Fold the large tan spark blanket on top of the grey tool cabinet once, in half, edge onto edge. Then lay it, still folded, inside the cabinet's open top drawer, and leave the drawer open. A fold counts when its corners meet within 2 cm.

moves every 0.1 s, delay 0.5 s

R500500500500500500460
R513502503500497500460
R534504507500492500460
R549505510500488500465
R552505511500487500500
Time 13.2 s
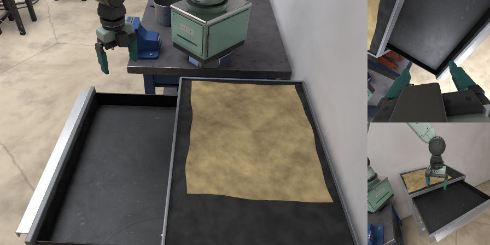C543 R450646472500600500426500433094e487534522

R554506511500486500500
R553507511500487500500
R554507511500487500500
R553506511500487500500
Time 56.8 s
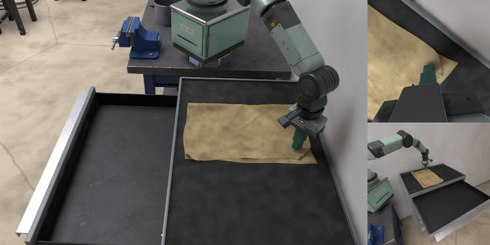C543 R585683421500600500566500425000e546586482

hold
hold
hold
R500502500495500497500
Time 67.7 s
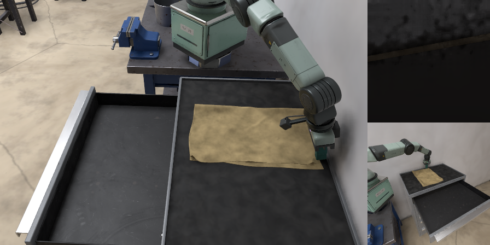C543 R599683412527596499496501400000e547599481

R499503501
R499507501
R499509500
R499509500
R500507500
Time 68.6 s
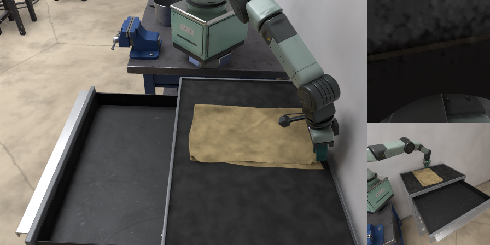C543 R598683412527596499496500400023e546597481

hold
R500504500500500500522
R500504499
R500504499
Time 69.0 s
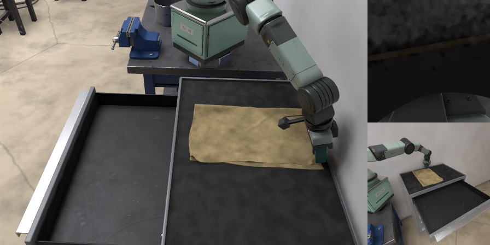C543 R598684412527596499496500400023e546598481

R500504498
R500504497
R500504495
hold
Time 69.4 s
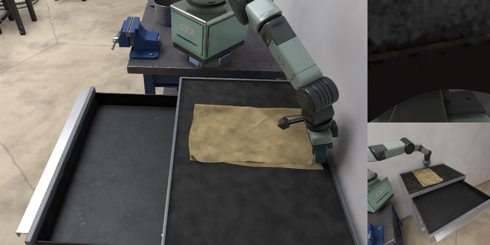C543 R598684412527596499495500400023e546598481

hold
hold
R499500500
R498495500500500501500
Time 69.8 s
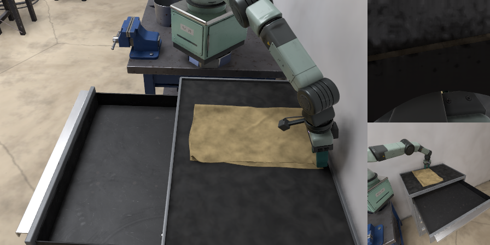C543 R598684411527596499496500400045e547600481

R494486500500500505500
R489478501501500510500
R485473501501500513500
R484473502501500513500
R489482501500500509500
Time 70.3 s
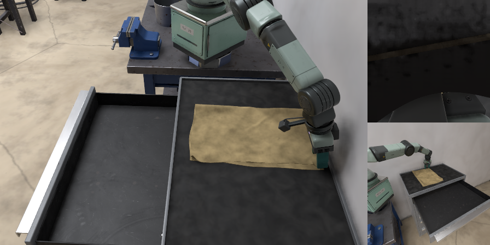C543 R598684410527596499496500400045e548602481

R496493501500500504500
hold
hold
R478498501501507501479
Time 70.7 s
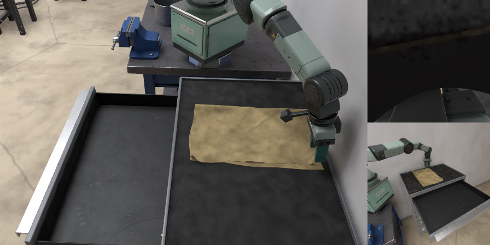C543 R594676410516599500495500400045e550597482

R455496503501515503500
R441493504501519503500
R441493506501519503500
R441494505501518503500
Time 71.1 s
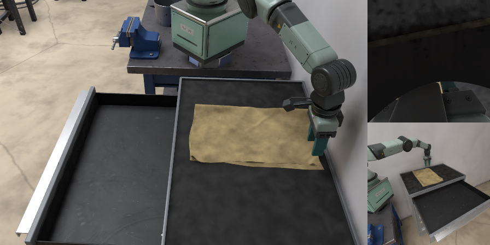C543 R591672411508600500495500400045e552595483

R441495504501518504500
R444498504501517503500
R447500505501515501500
R446503504501514501500
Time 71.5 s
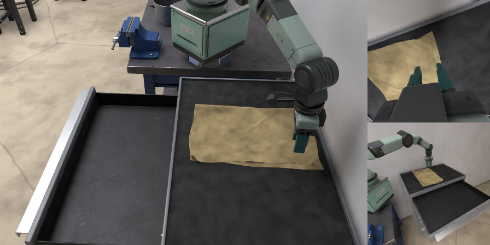C543 R577670411505600499479500402030e543583482

R448504504500514500500
R449506504500514500500
R448507504500513500500
R449508503500513500500
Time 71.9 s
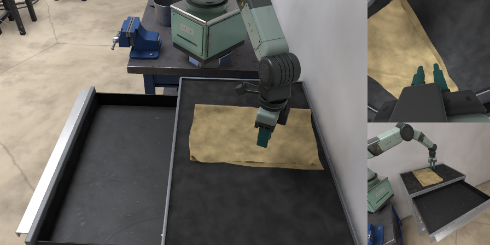C543 R553668413500600500455500411024e532573484

R451507504500512501500
R469504503500508500500
R488502501500503500500
hold
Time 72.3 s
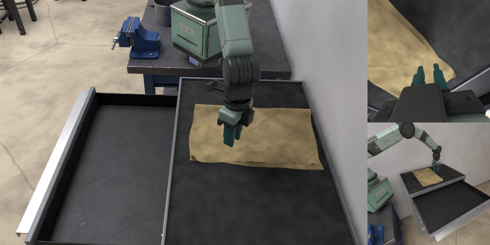C543 R534670414500600500440500420024e521569484

R500500500
hold
hold
R499512496500500500476
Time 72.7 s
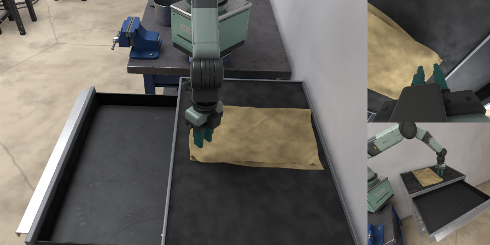C543 R513673415500600500426500433024e512570485

R498523493
R497527493
R496521494
R494513494
R492506493
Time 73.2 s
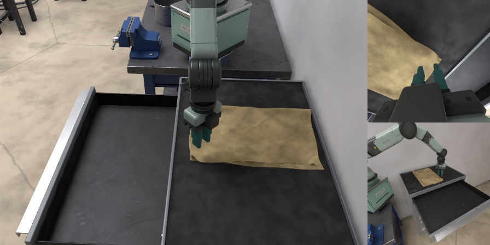C543 R512673415500600500426500433024e512570485

R491502492
R491502492
R493504494
R496504495
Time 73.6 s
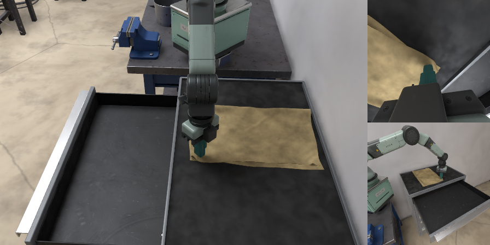C543 R511682413500600500426500433000e511578482

R499504498
R500502499
R501494501
R502486502
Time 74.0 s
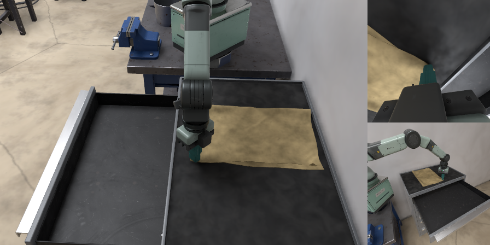C543 R508684410500600500426500433000e510583480

R505474505
R508469508
R507476506
hold
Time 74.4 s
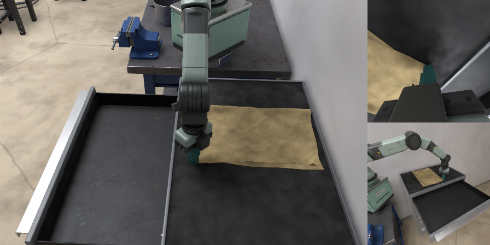C543 R507685409500600500426500433000e509586480

hold
hold
R504501508500507500540
R507501517500514500500
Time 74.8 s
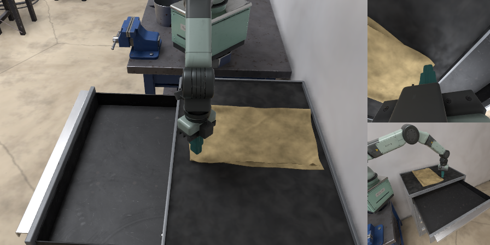C543 R509674411500600500426500433000e510577482

R510501522500518500500
R509501523500519500500
R510501522500519500500
R510500522501519500500
R510500522501518500500
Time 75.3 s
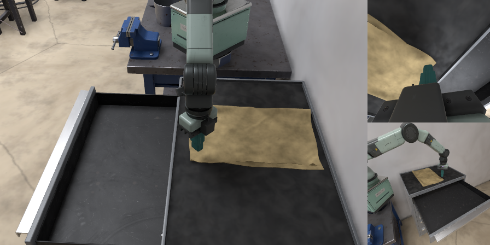C543 R510674412500600500424500435000e511574483

R509501522500518500500
R509502522500518500500
R510501522500518500500
R510501522500518500500
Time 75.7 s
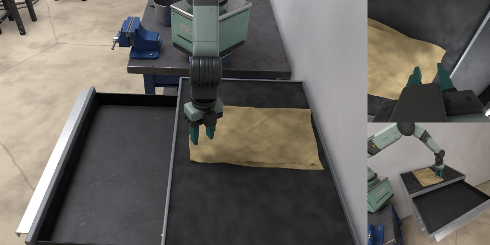C543 R513674420500600500411500454040e515565486

R509501520500517500500
R505500513500511500500
hold
R500500500
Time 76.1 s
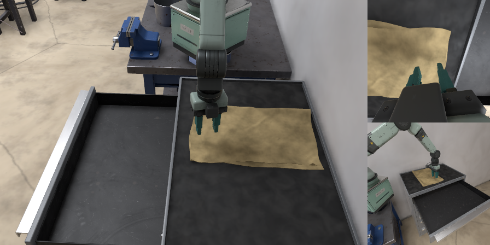C543 R517675431500600500402500482040e519559490

R501500500501500500500
hold
R500500500
R499503499
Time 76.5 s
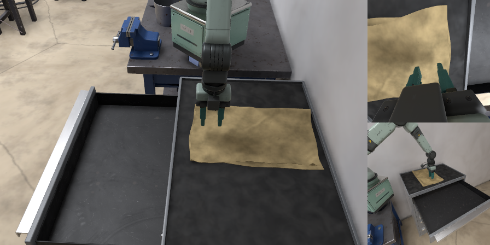C543 R520675438500600500400500505040e524554492

R499516499
R499530498
R500529499
R500519500
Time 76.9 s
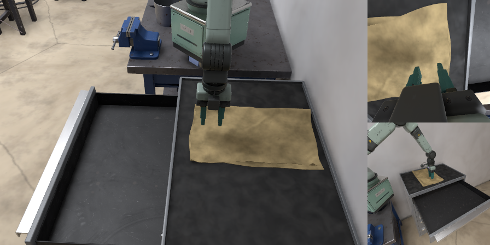C543 R521675439500600500400500505040e524555492

R500508500
hold
hold
R501505501500500500490
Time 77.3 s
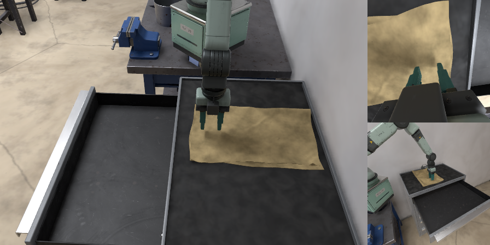C543 R520681438500600501400500505040e524559490

R501505501500500500490
R502505501500500500490
R502505501500500500490
R503505501500500500490
R502505501500500500490
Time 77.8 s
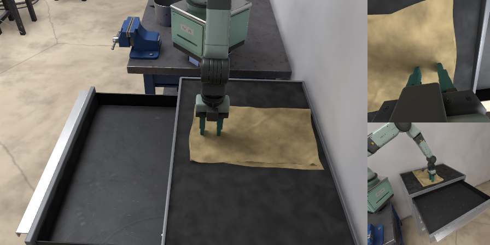C543 R520685438500600500400500505040e524562488

R503505501500500500490
R503505501501500500494
R503505501501500500494
R503504501
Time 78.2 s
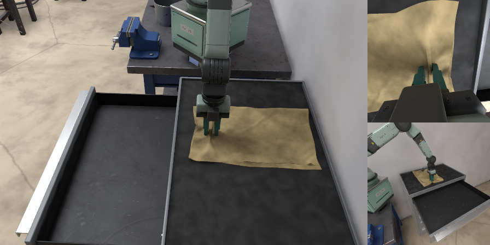C543 R521685438500600500400500505021e524562488

R506498501
R509491501
R511484500
R512480500
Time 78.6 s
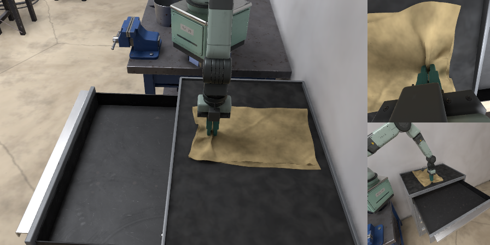C543 R522685438500600500400500505008e524562488

R515478499
R516478499
R512485499
R505494500
